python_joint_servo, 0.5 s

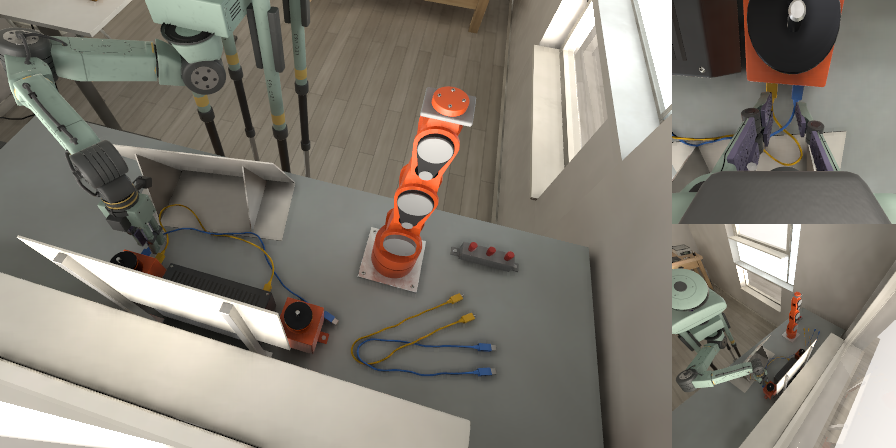R joints 54 108 -86 116 103 -82 58, 678 48 88, 11 1 -99, 8 -100 0, 30. Torso joints 615. Base. Camera 952 566 860, -50 -12 -86, -28 96 3
arm.servo_j([0.949, 1.890, -1.496, 2.032, 1.796, -1.436, 1.014])
arm.gripper.move(0.030)
torso.move(0.615)
base.move(0.000, 0.000, 0.000)

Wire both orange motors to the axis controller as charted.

arm.servo_j([0.791, 1.852, -1.473, 2.153, 1.579, -1.344, 1.003])
